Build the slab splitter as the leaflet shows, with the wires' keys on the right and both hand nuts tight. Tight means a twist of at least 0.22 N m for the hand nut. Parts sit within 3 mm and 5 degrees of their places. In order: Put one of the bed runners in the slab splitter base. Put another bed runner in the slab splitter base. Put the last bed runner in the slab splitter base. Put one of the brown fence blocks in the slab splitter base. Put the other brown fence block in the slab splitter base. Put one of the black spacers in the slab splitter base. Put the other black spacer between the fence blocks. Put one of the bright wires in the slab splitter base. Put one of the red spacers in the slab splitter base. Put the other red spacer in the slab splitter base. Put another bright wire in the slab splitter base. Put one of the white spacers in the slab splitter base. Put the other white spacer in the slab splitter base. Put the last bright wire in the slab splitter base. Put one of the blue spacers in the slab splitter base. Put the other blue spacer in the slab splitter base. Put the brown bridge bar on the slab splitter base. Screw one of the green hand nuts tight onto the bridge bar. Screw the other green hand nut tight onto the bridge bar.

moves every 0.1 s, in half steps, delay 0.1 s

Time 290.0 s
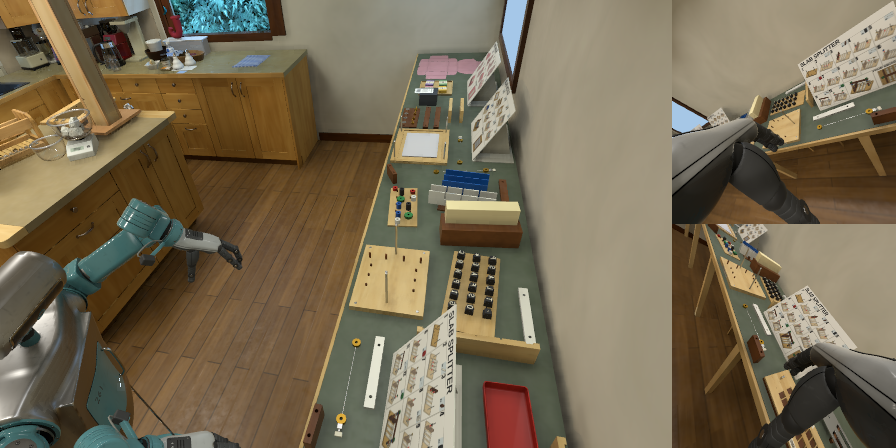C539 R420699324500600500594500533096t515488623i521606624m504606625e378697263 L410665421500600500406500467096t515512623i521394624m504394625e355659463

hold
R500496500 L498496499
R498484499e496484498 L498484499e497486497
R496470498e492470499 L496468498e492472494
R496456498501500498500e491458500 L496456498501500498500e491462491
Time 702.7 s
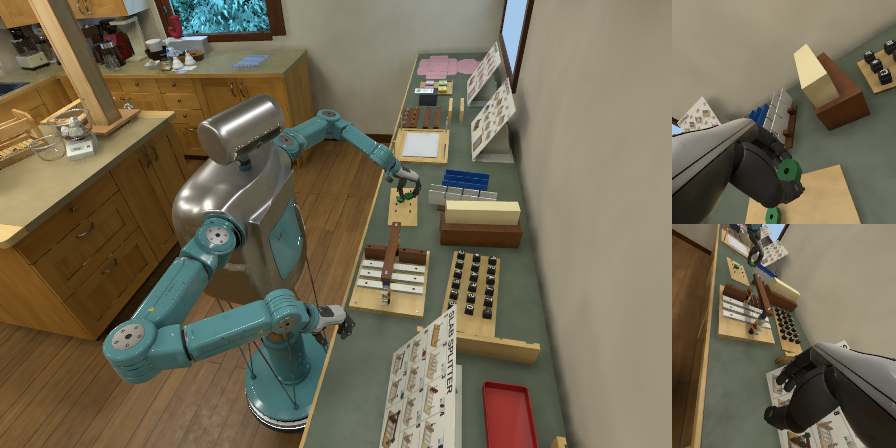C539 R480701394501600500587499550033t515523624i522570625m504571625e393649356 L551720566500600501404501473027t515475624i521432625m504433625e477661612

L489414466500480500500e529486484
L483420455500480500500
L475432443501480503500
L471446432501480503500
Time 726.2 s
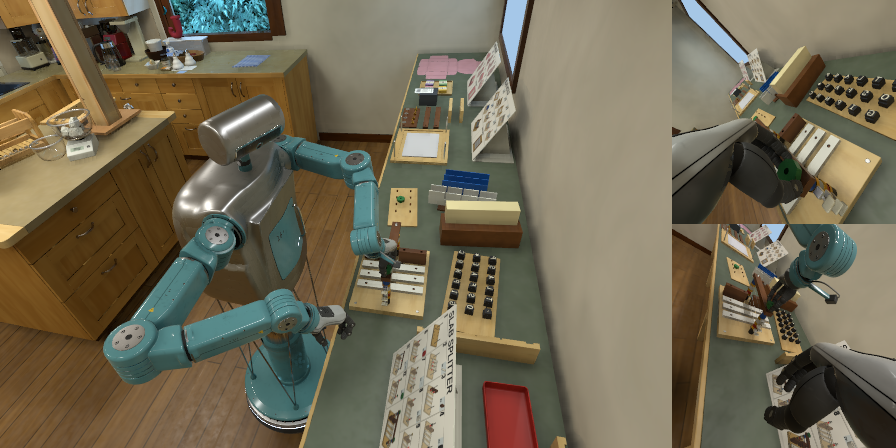C539 R480701394501600500587499550033t515523624i522570625m504571625e393650356 L519709457499600501455500411027t515474624i521432625m504432625e503651504

L500500500500530500500
L500500500498536499500
L500500500500538500500
L500500500499538502500e514502524
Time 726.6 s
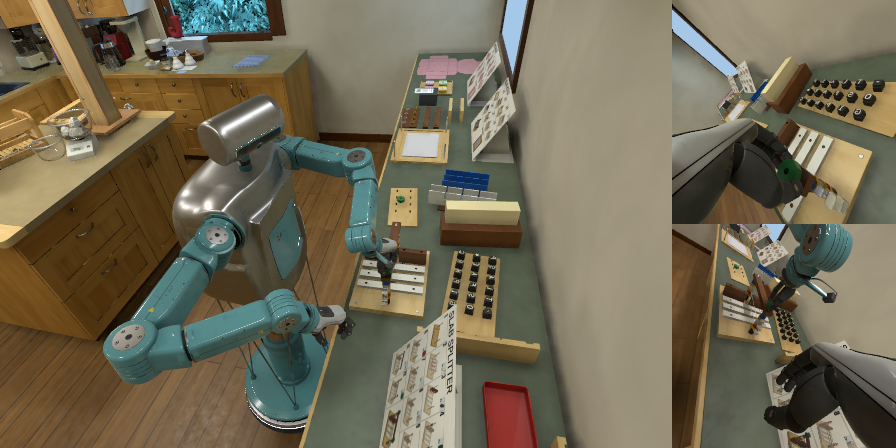C539 R480701394501600500587499550033t515523624i522570625m504571625e393650356 L519709457499600501440500420027t515474624i522432625m504432625e504649507

L501500498499536502500e514504524
L500500500500536500500
L500500500500538500500
L500500500499536502500e514500528
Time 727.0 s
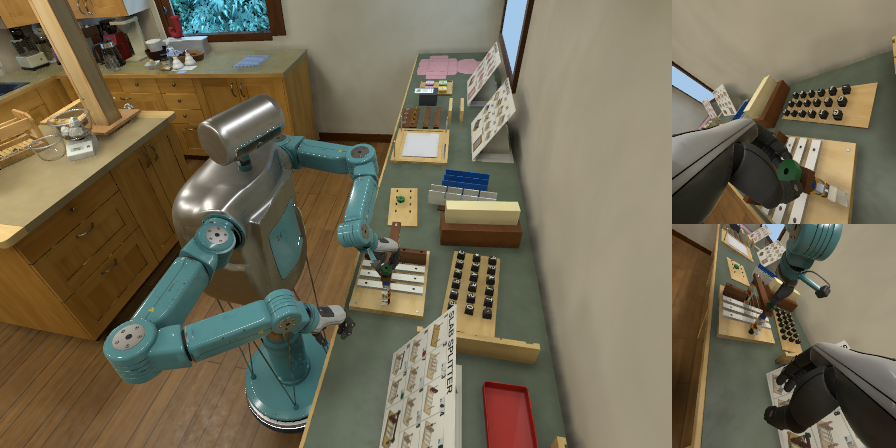C539 R480701394501600500586499550033t515523624i522570625m504571625e393650356 L519709457499600501421500439027t515474624i522432625m504432625e507649512

L500500500497536501500e515512531
L500500500498536499500
L500500500500536500500e510486526
L500500500500536500500t503481495e508480526
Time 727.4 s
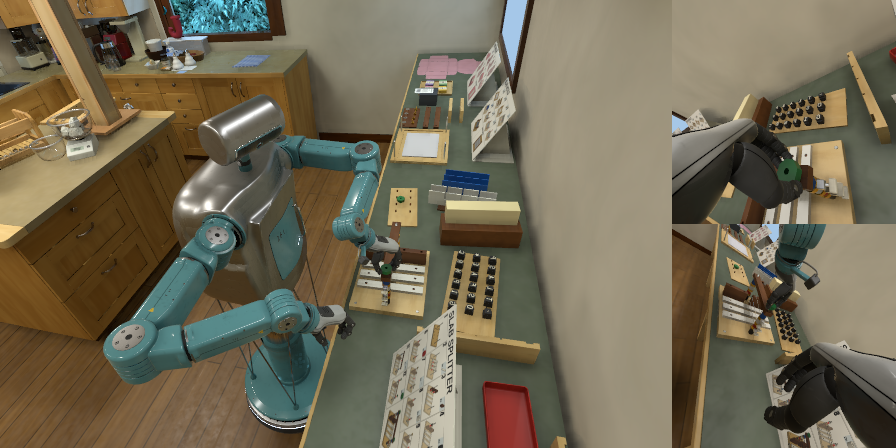C539 R480701394501600500587499550033t515523624i522570625m504571625e393650356 L519709457499600500407500463027t515474624i522432625m504432625e510650518

L500498500500538500500
L500500500499538502500
L500500500499536502500
L498500499500536500500
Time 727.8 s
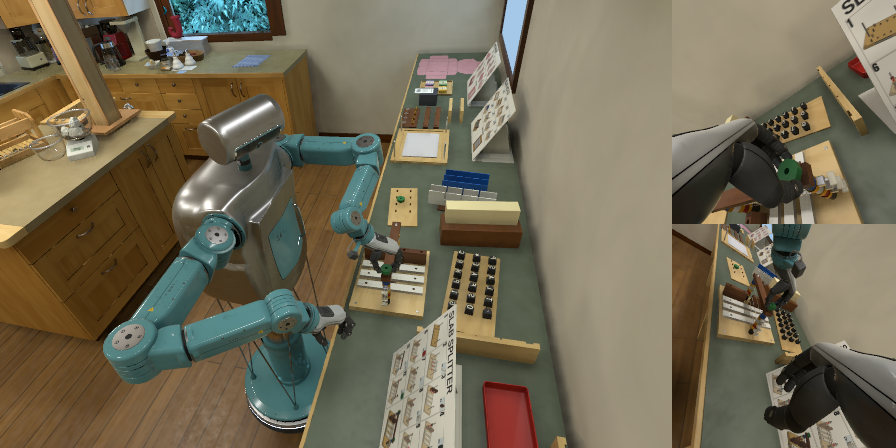C539 R480701394501600500587499550033t515523624i522570625m504571625e393650356 L519709457499600501401499490027t516474624i522432625m504432625e512647524

L498500499500536500500
L500500500499536502500
L500500500499538502500
L498500499500538500500
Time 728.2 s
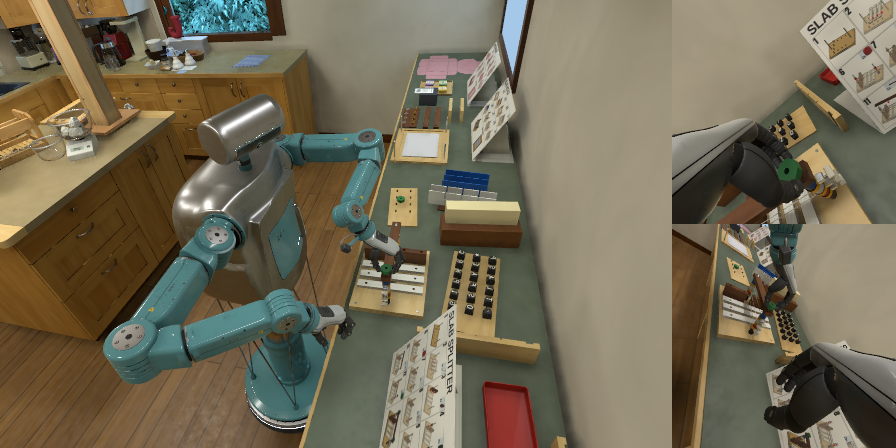C539 R480701394501600500587499550033t515523624i522570625m504571625e393650356 L519709457499600501401499516027t516474624i522432625m504432625e513646530

L498500499500536500500
L498500499499536502500
L498500499497536501500
L498500499498536499500
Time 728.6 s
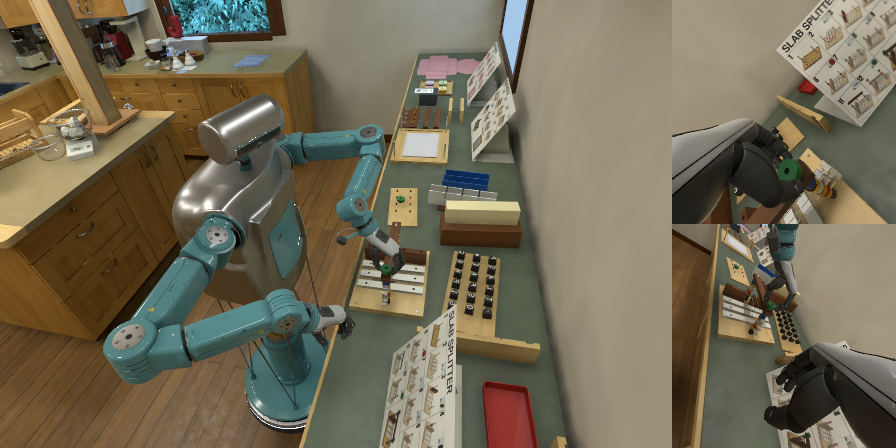C539 R480701394501600500587499550033t515523624i522570625m504571625e393650356 L519709457499600501409499542027t516474624i522432625m504432625e515646537

L500500500500538500500
L500500500499538502500
L500500500499536502500
L500500500500536500500
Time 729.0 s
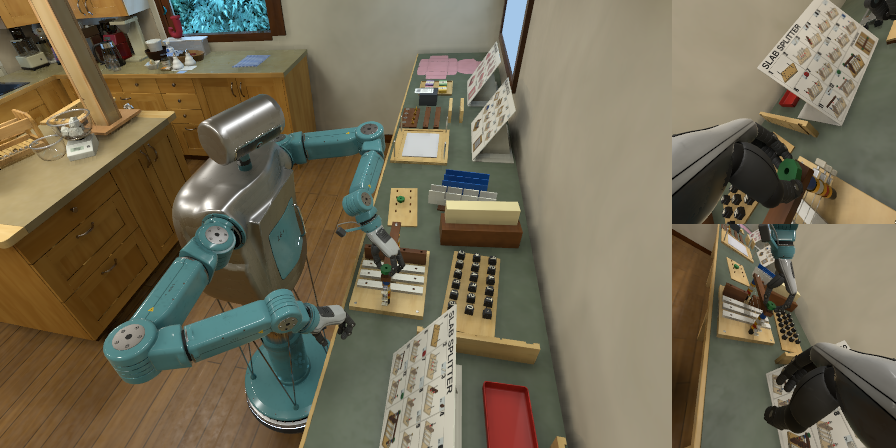C539 R480701394501600500587499550033t515523624i522570625m504571625e393650356 L519709457500600500424499566027t516474624i522432625m504433625e515647544

L500500500500536500500
L500500500500536500500e500494520
L500502500499534502500e499492517
L500502500499522502500
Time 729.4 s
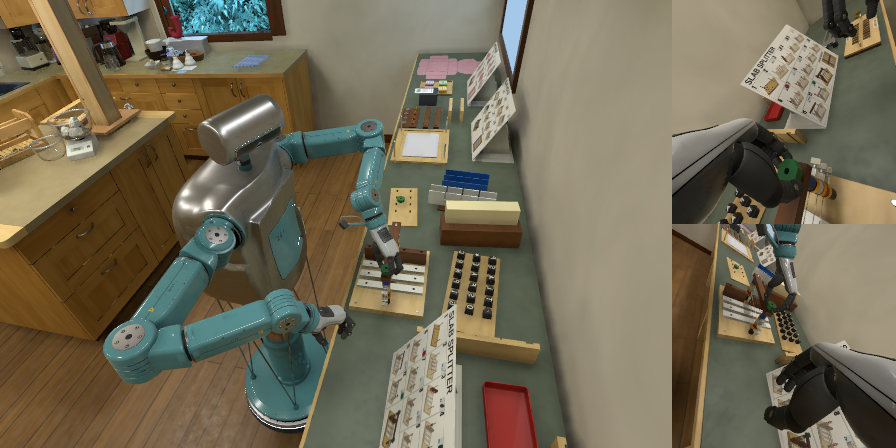C539 R480701394501600500587499550033t515523624i522570625m504571625e393650356 L519709457500600500444500583027t516474624i522432625m504433625e515647549

L500502500500508500500
Lt500481495m501505499
hold
hold
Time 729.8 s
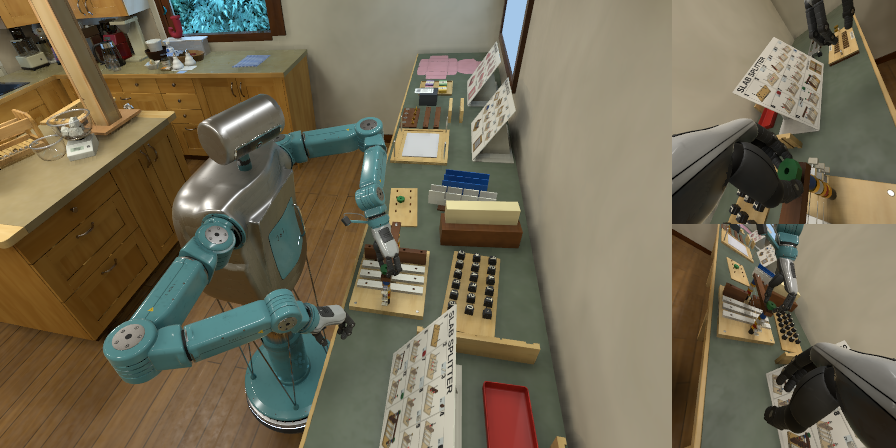C539 R480701394501600500587499550033t515523624i522570625m504571625e393650356 L519709457500600500453500588027t516474624i522432625m504433625e515646550

hold
hold
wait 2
L500502500500534500500
L499502502500566500500
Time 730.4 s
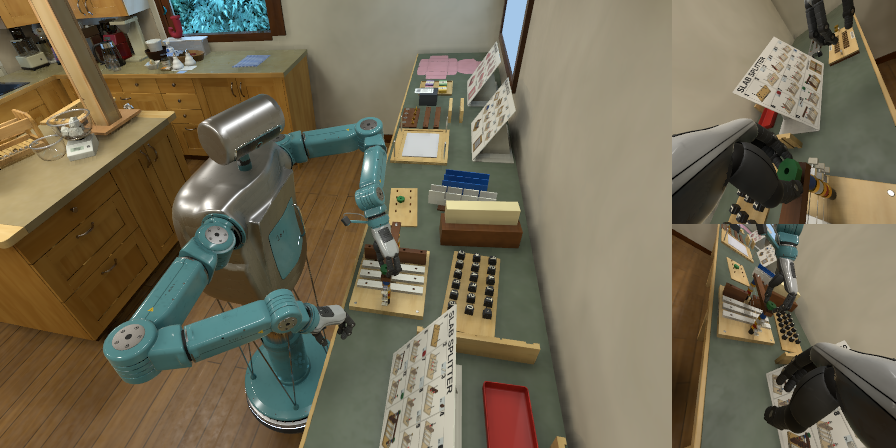C539 R480701394501600500587499550033t515523624i522570625m504571625e393650356 L519709457500600500453500588027t515474624i522432625m504433625e515646550

L501502503499578502500
L501502503499576502500
L501502503500578500500t503481495i498514496
L501502503500580500500
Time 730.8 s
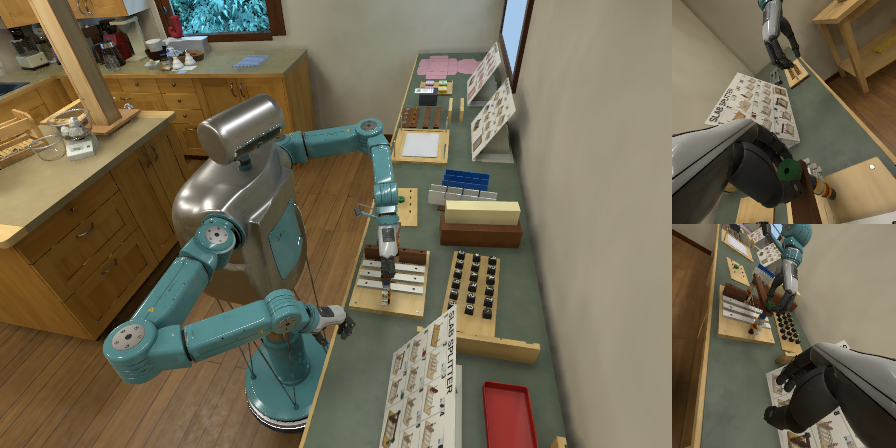C539 R480701394501600500587499550033t515523624i522570625m504571625e393650356 L519709457499600500502500600027t515474624i522432625m504432625e515649552

L501502503499582502500
L501502503499582502500
L501502503500580500500
L502502501500580500500
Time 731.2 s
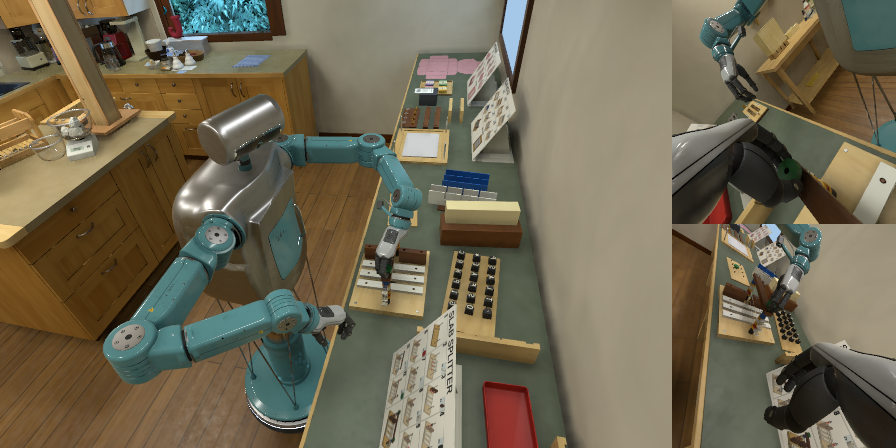C539 R480701394501600500587499550033t515523624i522570625m504571625e393650356 L519709458499600500557501582027t516474624i520431625m504432625e515658543

L502502501500580500500e485498410
L502502501500580500500e479490405
L502502501501580498500
L502502501501580498500
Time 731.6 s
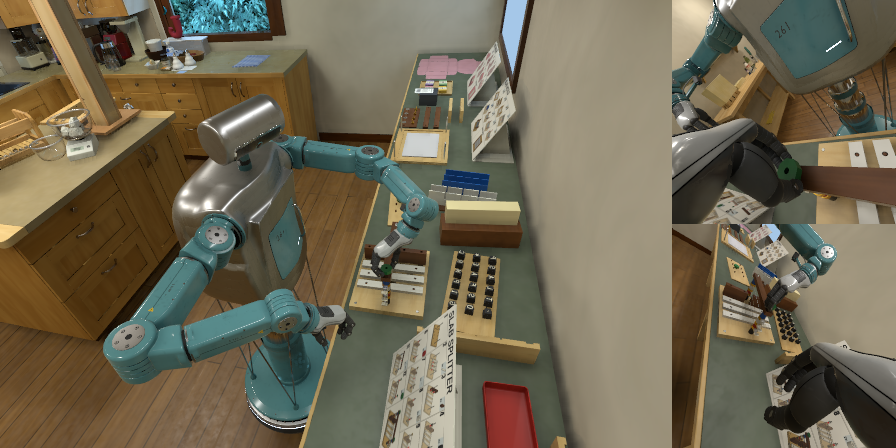C539 R480701394501600500587500550033t515523624i522570625m504571625e393650356 L519709458499600499593501537027t516474624i520432625m504432625e512659525

L502502501501582498500t501482495m501506498
L502502501501578498500
L502502501501550498500
L502502501501520498500
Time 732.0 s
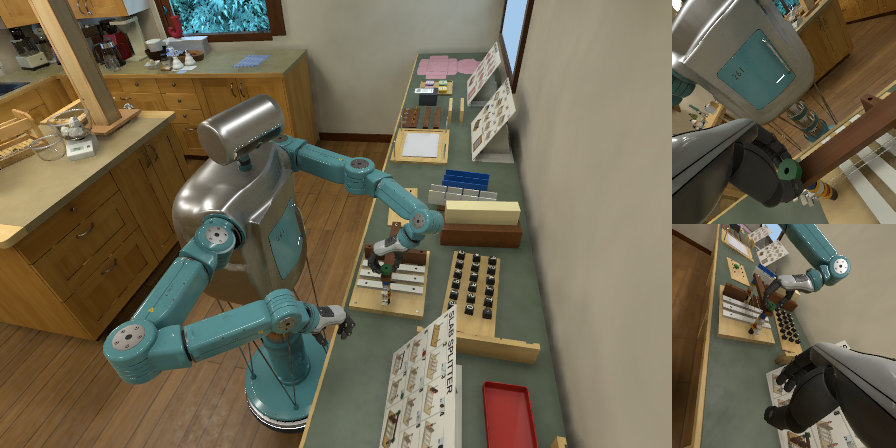C539 R480701394501600500587500550033t515523624i522570625m504571625e393650356 L519709457498600499598501479027t516474624i520432625m504432625e502657504

hold
hold
hold
hold
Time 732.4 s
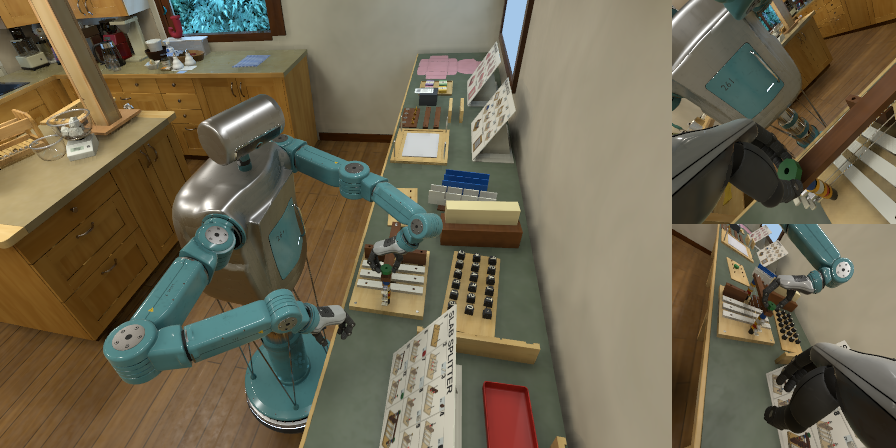C539 R480701394501600500587499550033t515523624i522570625m504571625e393650356 L519709457499600500596501470027t516474624i520432625m504432625e500657501

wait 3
Lt500485496i500511497m500505498
Lt500494499i500505499m500502499
Lt500501500i500499500m500499500
hold
Lt500502500i500498500m500498500
Lt500502500i500498500m500498500
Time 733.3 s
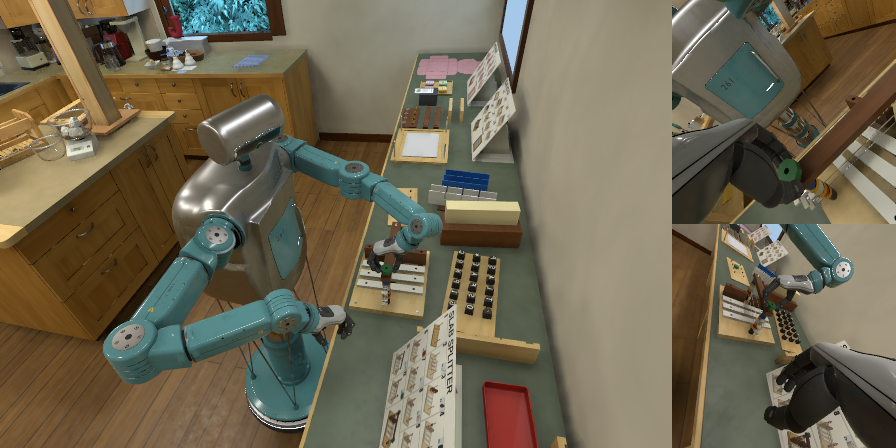C539 R480701394501600500587499550033t515523624i522570625m504571625e393650356 L520709457499600500596501471030t516476624i520430625m504431625e500657501

Lt500505500i500496500m500495500
L500500500t500509500i500491500m500490500
Li500493500
Lm500495500
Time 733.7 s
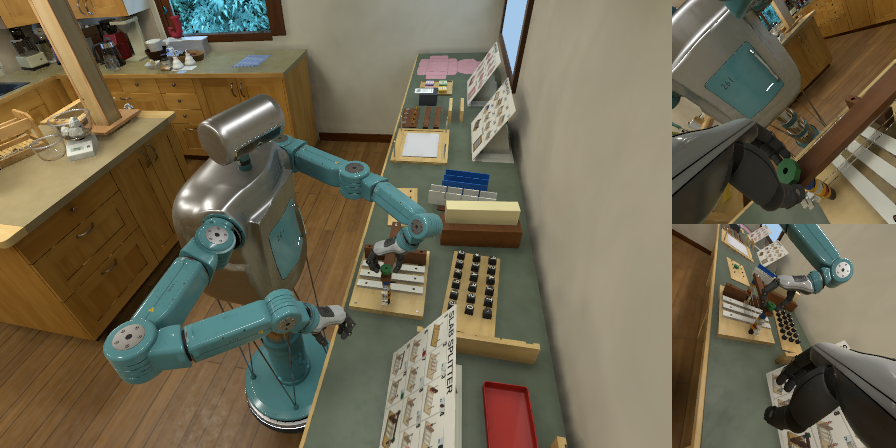C539 R480701394501600500587499550033t515523624i522570625m504571625e393650356 L520710458499600500596501471044t515482624i521423625m504423625e500657501

hold
hold
L500500500500498500500
L500500500500466500500
L500500500500426500500e557506593
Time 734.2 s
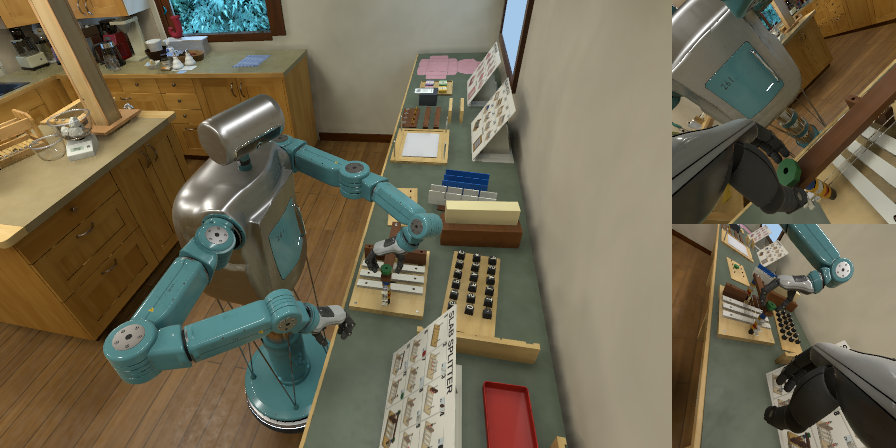C539 R480701394501600500587499550033t515523624i522570625m504571625e393650356 L520710457499600500596501471049t515485624i521421625m504420625e500657501

L501500503502402501500e564508623
L498500504501394503500e553510631
L497500501499392502500e540508632
L498498499498392499500e526498623
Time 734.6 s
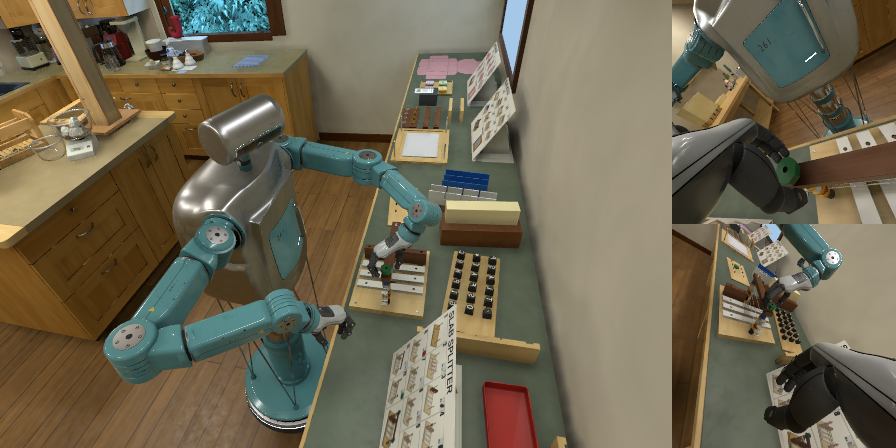C539 R480701394500600500586499550033t515523624i522570625m504571625e393650356 L520710458500600501594500533049t515485624i521421625m504420625e512659523

L498500499500394500500e515490608
L498498499499396502500e508474591
L498500499497404501500e503452567
L498498499497416501500e499438541
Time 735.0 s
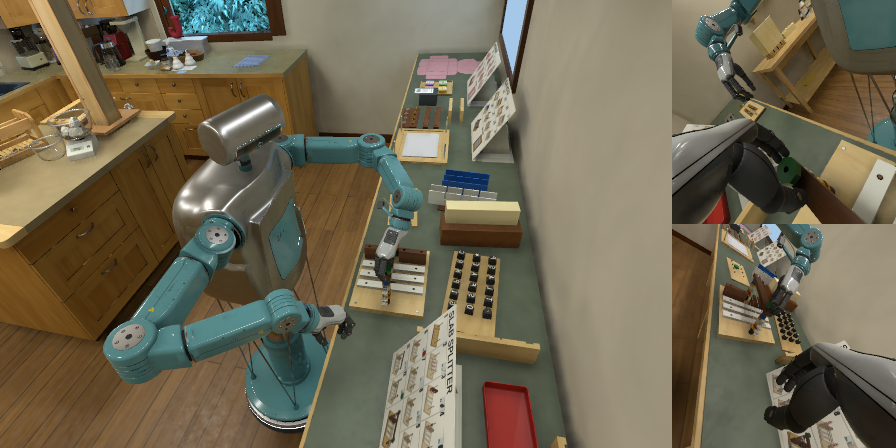C539 R480701394501600500586499550033t515523624i522570625m504571625e393650356 L519710458500600502544498590049t515485624i521421625m504420625e515656546

L498500499497424501500
L498500499498426499500e495452506
L498500499500428500500e498490499
L499500497500428500500e502530495
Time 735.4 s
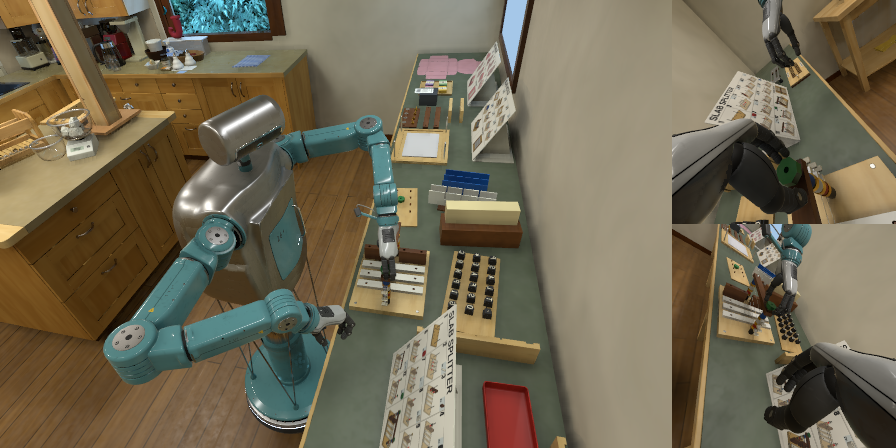C539 R480701394501600500587499550033t515523624i522570625m504571625e393650356 L519710458500600501487499599049t515485624i521421625m504420625e515644551

L501502498500420500500e504538482
L503500497500408500500e503520460
L502498496500398500500e501506435
L499498497501394498500e495504417
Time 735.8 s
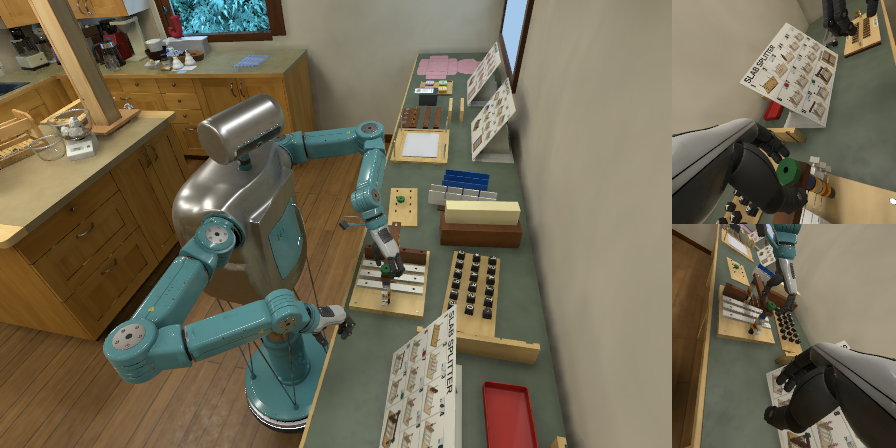C539 R480701394500600500587500550033t515523624i522570625m504571625e393650356 L519710457499600501434499575049t515485624i521421625m504420625e515649547

L501498498501392498500e489506407
L502500501503392499500e480498401
L502502501504392500500e475502404
L502500501503392499500e471514408
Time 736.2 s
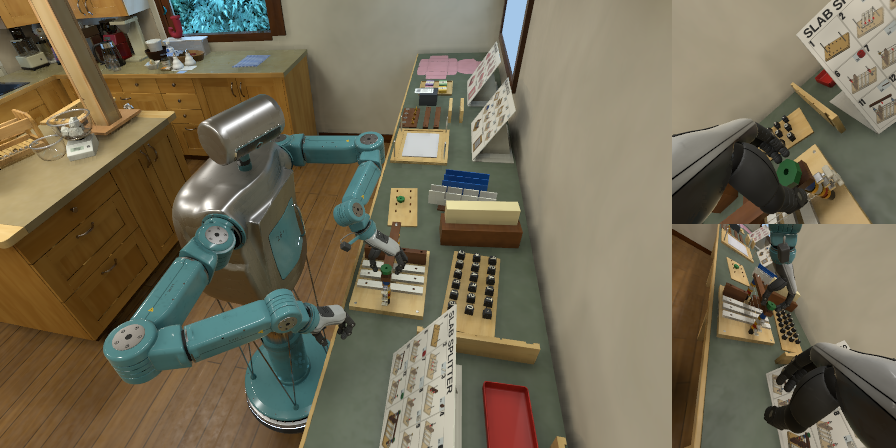C539 R480701394501600500587500550033t515523624i522570625m504571625e393650356 L519710457499600500400499507049t515485624i521421625m504420625e513650529

L500502500503392499500e468526415
L499502502503394499500e464520423
L497502501504394502500e462494428
L497500501502394501500e458476431
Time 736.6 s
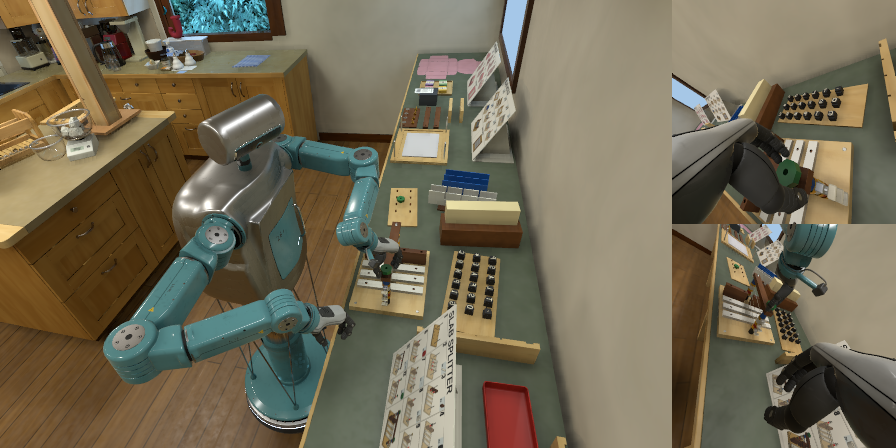C539 R480701394500600500587500550033t515523624i522570625m504571625e393650356 L520710457499600500425499434049t515485624i521421625m504420625e507653512

L500498500501420498500e467480450
L501496498501464498500
L500500500500492500500
hold
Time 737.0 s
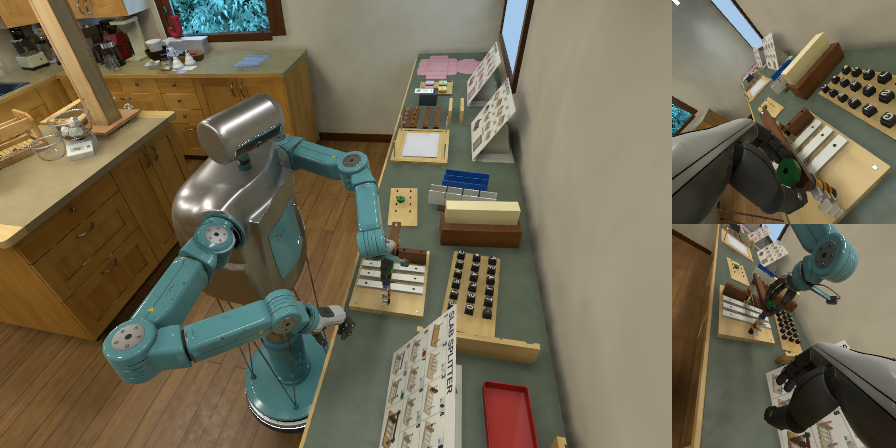C539 R480701394501600500587499550033t515523624i522570625m504571625e393649356 L519710457499600501471500404049t515485624i521421625m504420625e501650502

hold
hold
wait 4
L502498501500498500500t500495500i501505500m500505500
L502496501500494500500t500494500
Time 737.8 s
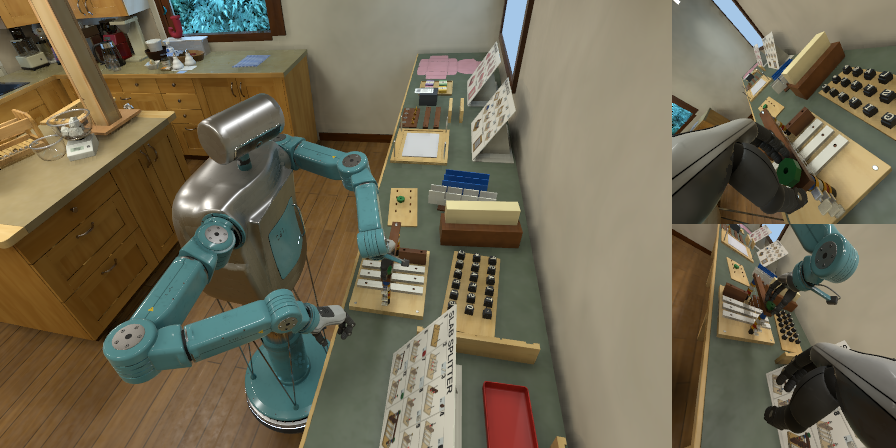C539 R480701394501600500587499550033t515523624i522570625m504571625e393649356 L519710457499600500471500404049t515485624i521421625m504420625e501650502

L501496498t500494500i500505500m500505500
Lt500496500i500505500m500505500
Lt500496500i500505500m500505500
Li500505500m500505500
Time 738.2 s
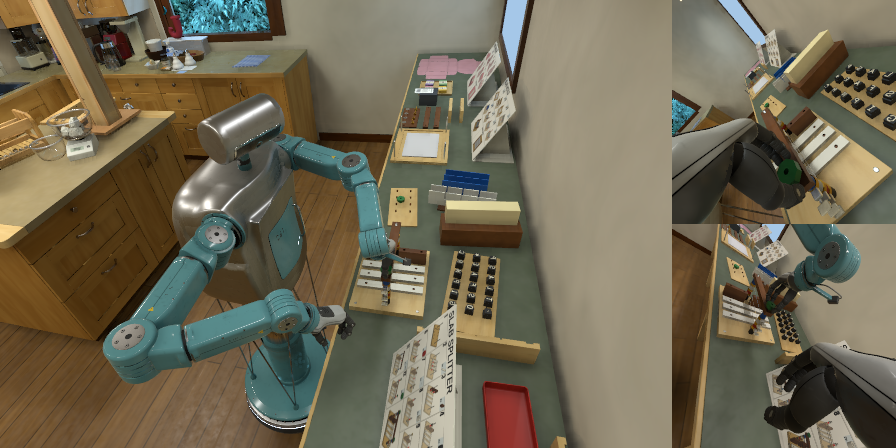C539 R480701394501600500587499550033t515523624i522570625m504571625e393649356 L520709457499600500473500404037t516479624i521427625m504426625e500650501

Lt500496500i500505500m500505500
Lt499496500i500501500m500501500
L500500500t499499500i500499500m500499500
Lt500494499i500506499m500503499
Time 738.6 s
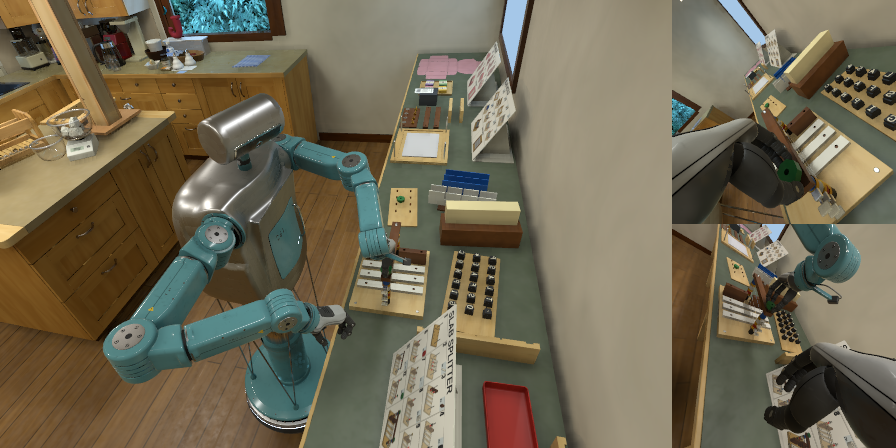C539 R480701394501600500587499550033t515523624i522570625m504571625e393649356 L520709457499600500473500404031t515476625i521430626m504430626e500650501

Lt501487497i499511497m500506498
Lt502481495i499515496m500508498
hold
Lt502481495m501507498
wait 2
L500500500500534500500
L498500499500566500500e524492535
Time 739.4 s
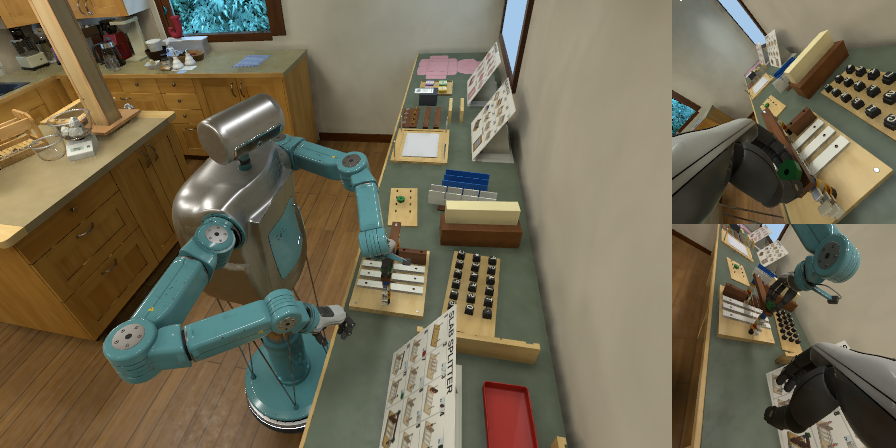C539 R480701394501600500587499550033t515523624i522570625m504571625e393649356 L520709457499600500471500404027t516474624i521432625m504432625e500650501

L498500499500580500500e531502544
L501500498500582500500
L500500500499582502500e528500554
L500500500497580501500e527500558
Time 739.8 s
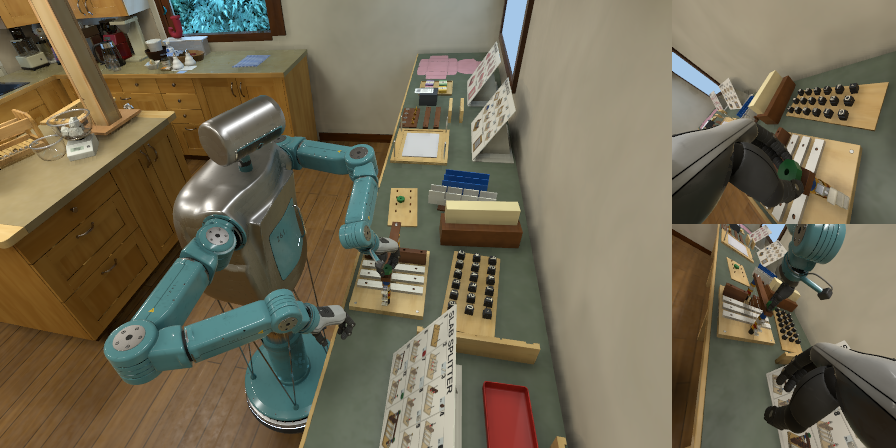C539 R480701394501600500586499550033t515523624i522570625m504571625e393650356 L519709457499600501422500437027t516475624i521432625m504432625e506649510

L500500500498580499500
L500500500500580500500
L500500500499580502500
L500500500499580502500
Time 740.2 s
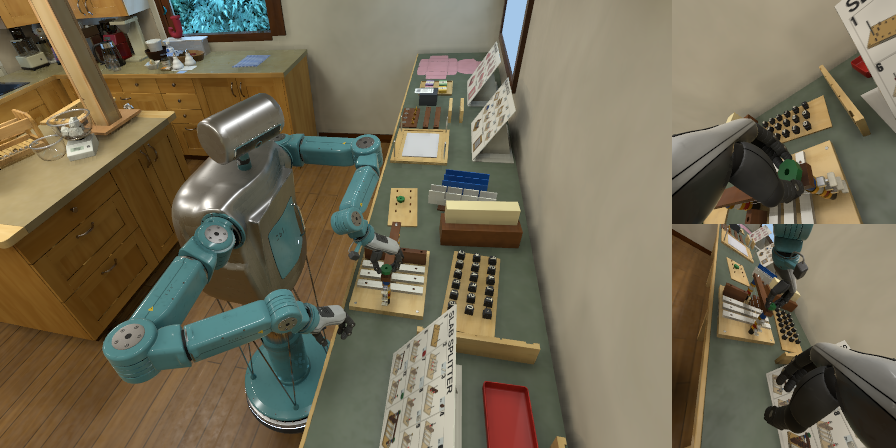C539 R480701394501600500587499550033t515523624i522570625m504571625e393649356 L519709457499600501400499491027t516475624i521432625m504432625e511648522

L499500502500580500500e515488570
L500500500500580500500e512488571
L500500500499582502500t500481494m500506498e508494569
L499500502499582502500e505500568
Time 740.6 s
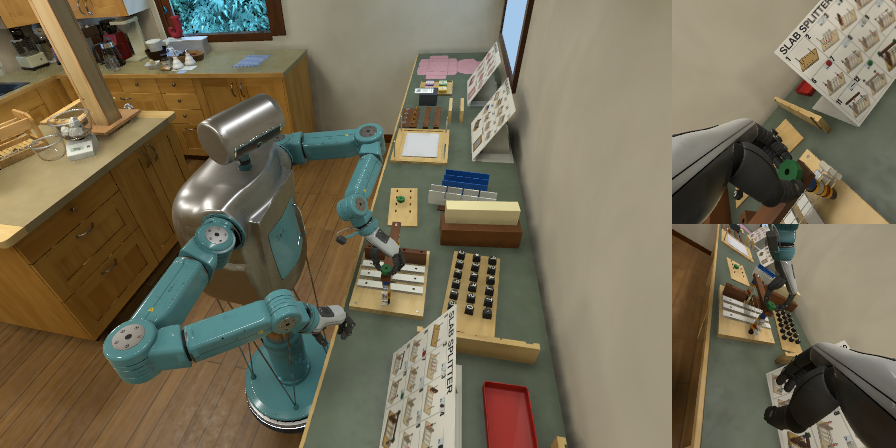C539 R480701394501600500587499550033t515523624i522570625m504571625e393650356 L519709457500600501413499549027t516475624i521432625m504432625e515645537

L501500503499580502500e502500560
L501500503499580502500e500498548
L501502503499580502500e500498535
L502502501499578502500
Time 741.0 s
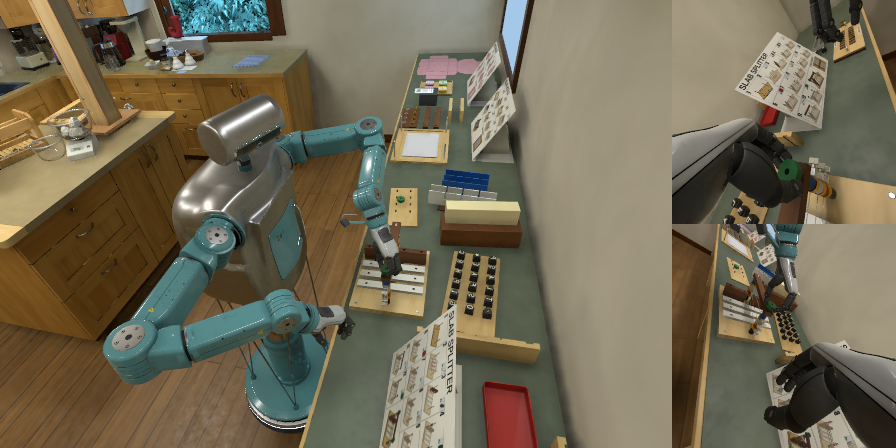C539 R480701394501600500587499550033t515523624i522570625m504571625e393650356 L519709457500600501456499590027t516474624i521432625m504432625e515645549

L502502501499574502500
L502502501499574502500
L502502501499576502500
L502502501501578503500
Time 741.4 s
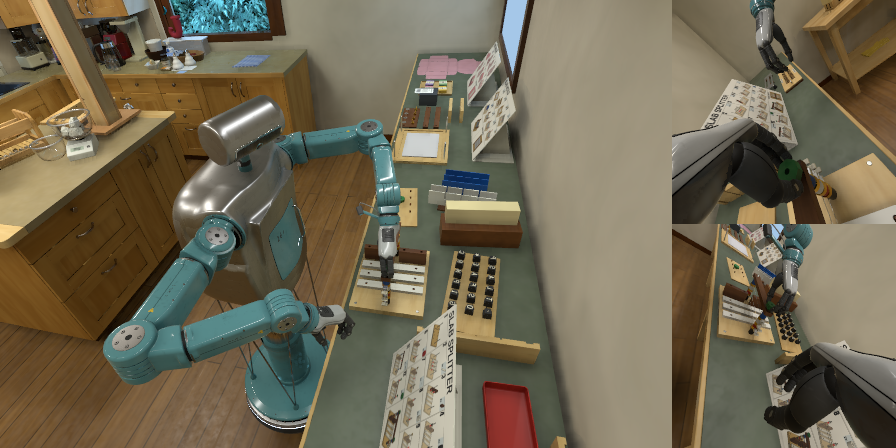C539 R480701394501600500587499550033t515523624i522570625m504571625e393650356 L519709457500600500510500600027t516474624i521432625m504432625e515648552

L503502499501580503500t499482495i500514496
L503502499501582503500
L502502501499582502500e492518424
L502502501499582502500e487506416
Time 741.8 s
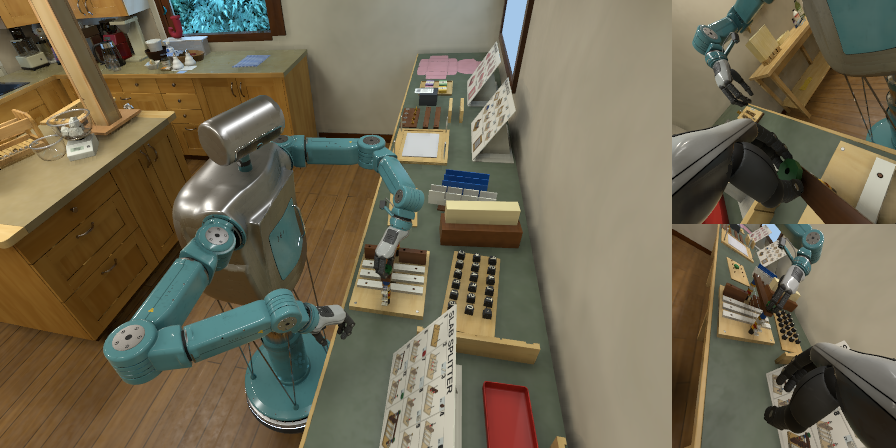C539 R480701394501600500587499550033t515523624i522570625m504571625e393650356 L519709457500600500563500577027t516474624i522432625m504432625e515658543

L503502499502582501500e483502405
L503502499502582501500e478496398
L503502499502582501500e466488395
L501500498502582501500e456488393
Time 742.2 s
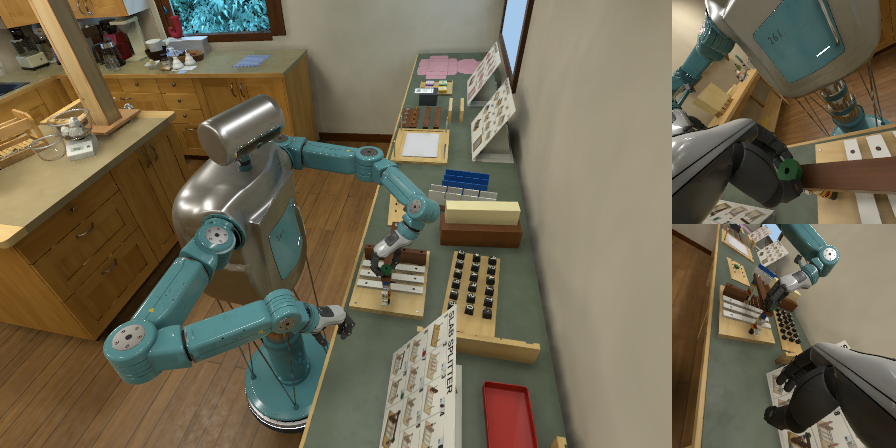C539 R480701394501600500586499550033t515523624i522570625m504571625e393650356 L520709457499600499596501528026t516473624i522432625m504432625e512658525

L501500498502568501500e455492405
L501500498502550501500e459496429
L501500498501540498500e462496443
L500502500501536498500e459498444
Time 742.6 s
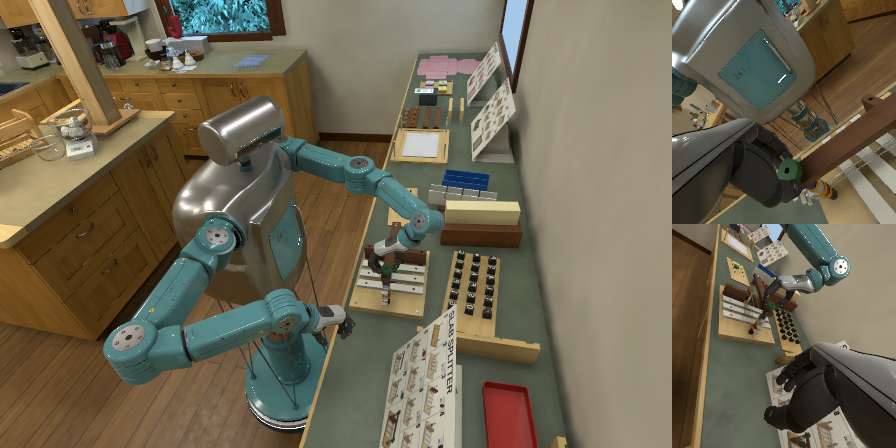C539 R480701394501600500587499550033t515523624i522570625m504571625e393650356 L520709457499600499599501483026t515473624i522431625m504432625e504657506

L500502500502532501500e460494447
L501500498502518501500e473496466
L501500498e489500486
Le495500496
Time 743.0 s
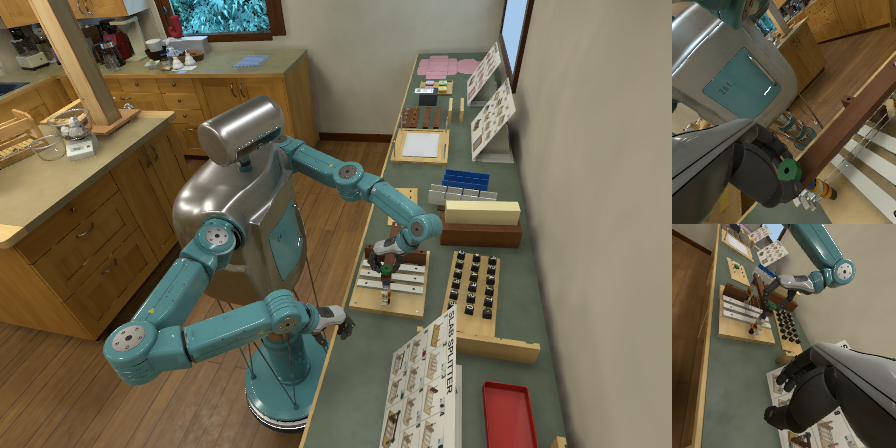C539 R480701394501600500587499550033t515523624i522570625m504571625e393650356 L520709457499600500594501466026t514473624i522431625m504432625e497656497

hold
Lt503483495i498515496m501507498
hold
L498500499500500500500
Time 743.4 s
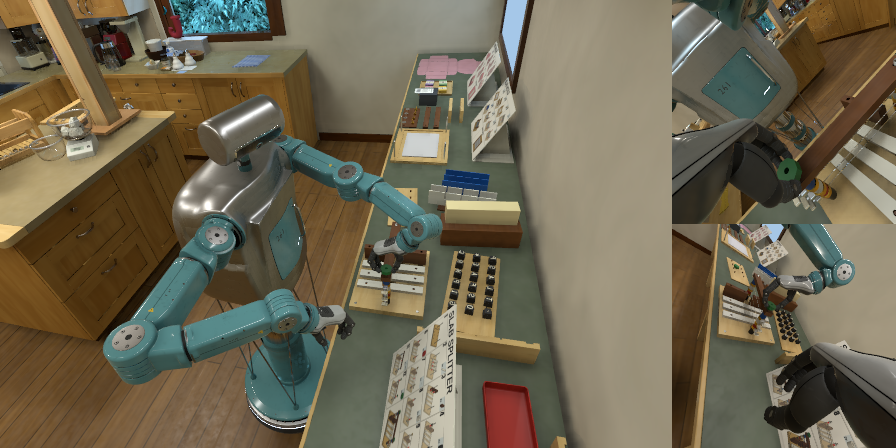C539 R480701394501600500587499550033t515523624i522570625m504571625e393650356 L520709457499600500594501466026t514473624i522431625m504432625e497656497

hold
hold
L501500498t502487496i499511497m500505498
Lt501496499i500504499m500502499
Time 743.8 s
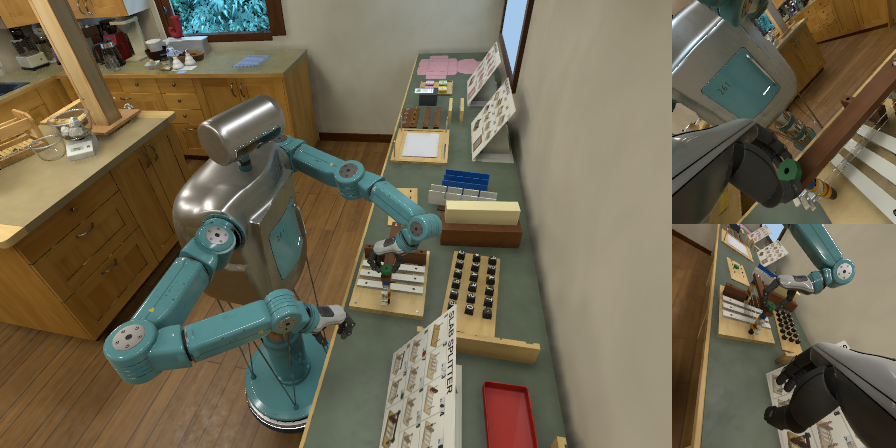C539 R480701394501600500587499550033t515523624i522570625m504571625e393650356 L520709457499600500594501465026t514473624i521432625m504432625e498655498

Lt500501500i500499500m500499500
Lt500501500i500499500m500499500
Lt500502500i500499500m500498500
Lt500502500i500498500m500498500
Lt500506500i500495500m500495500
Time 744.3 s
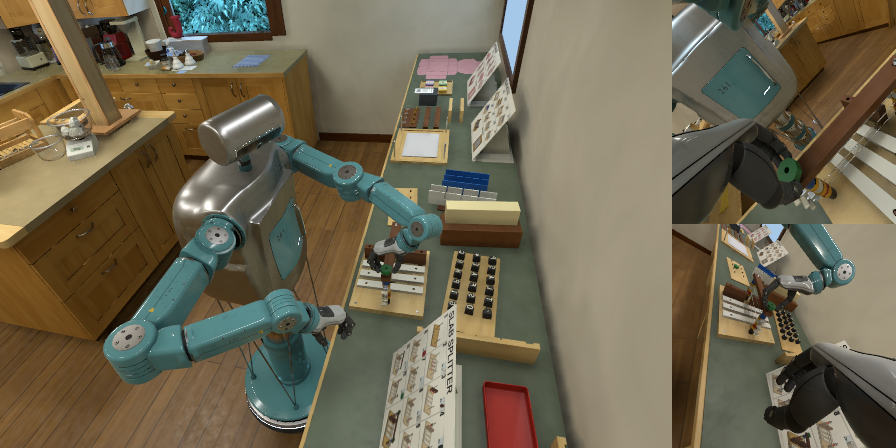C539 R480701394501600500587499550033t515523624i522570625m504571625e393650356 L520709457499600500594501465031t514475624i522429626m504429625e497656497

Lt500509501i499491500m500491500
Lt501509501i499493500m500493500
hold
hold
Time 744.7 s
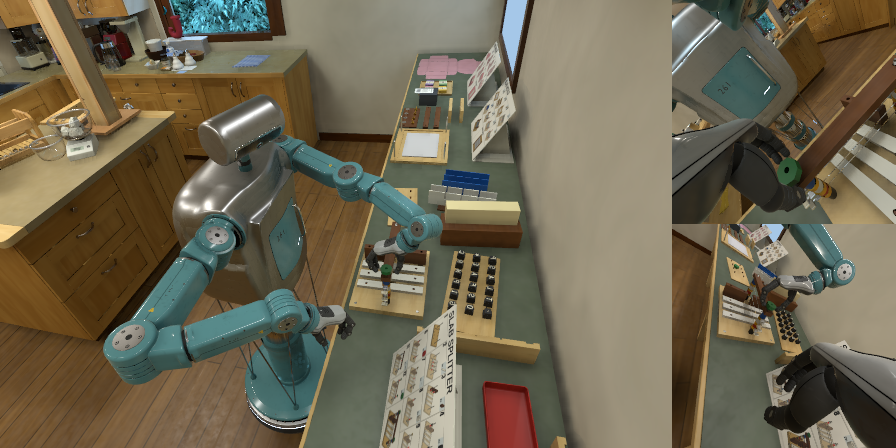C539 R480701394501600500587499550033t515523624i522570625m504571625e393650356 L520709457499600500594501466048t515484625i521421626m504421625e497656497

hold
L500502500500494500500
L499502502502468501500
L499500502500438500500e563496589
L501498503500418500500e569498616
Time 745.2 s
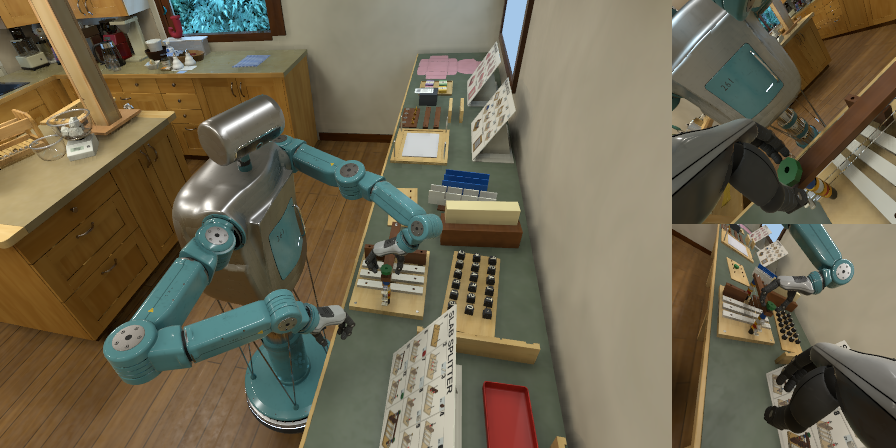C539 R480701394501600500587499550033t515523624i522570625m504571625e393650356 L520710457499600500597501474050t515486625i521420626m504421625e500655500

L501498503500404500500e562498626
L497500501500396500500e550496629
L498498499500394500500e535488627
L497498501499394502500e521478615
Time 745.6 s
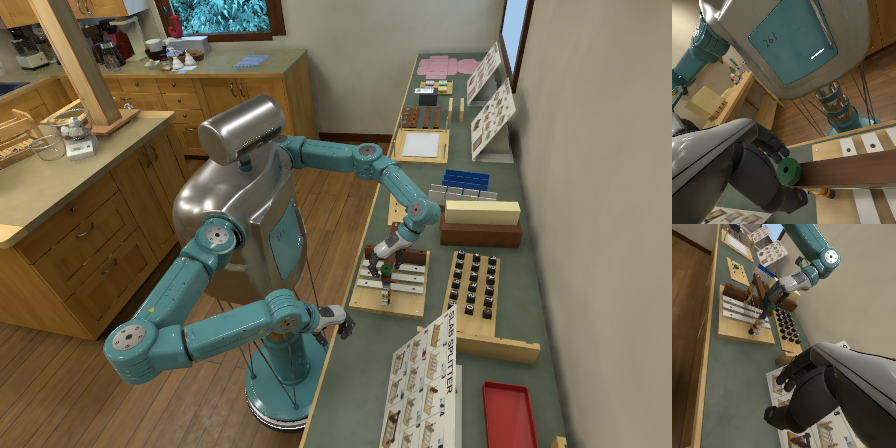C539 R480701394501600500587499550033t515523624i522570625m504571625e393650356 L520710457500600501592499540050t515486625i521420626m504421625e513654525

L497500501499392502500e512466602
L498496499498398499500e502446575
L498498499497412501500e495434546
L499496497498422499500
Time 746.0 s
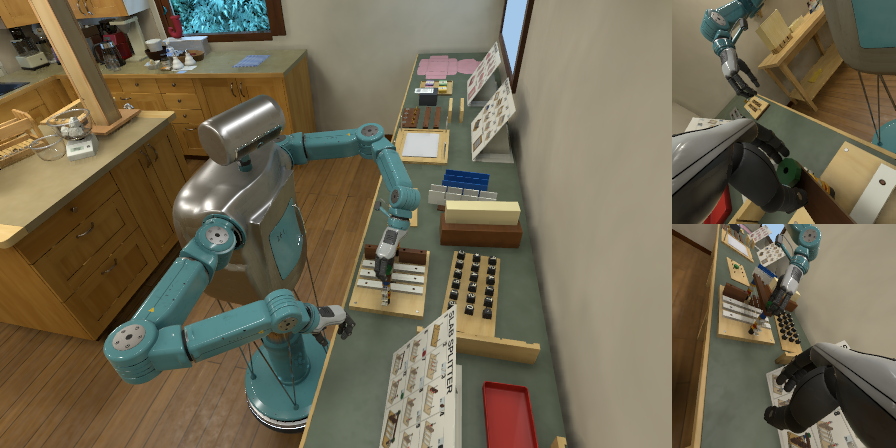C539 R480701394501600500586499550033t515523624i522570625m504571625e393650356 L519710458500600502539498592050t515486625i521420626m504421625e515647545

L498502499500432500500
L498498499498442499500
L500498500499450502500
L499500502499454502500e478450471
